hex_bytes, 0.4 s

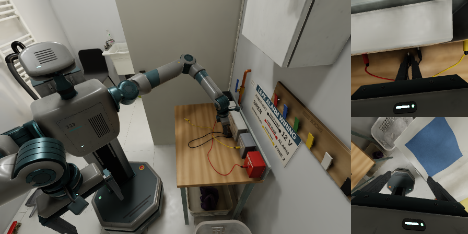R -268 499 171, 0 100 0, -76 0 -65, 128. L 271 832 756, 20 98 1, 4 0 -100, 12. Base. Camera 848, -5 66 75, 100 8 0

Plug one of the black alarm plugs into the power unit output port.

8008008008008008000007D97C666A8007F8801FFF800800800
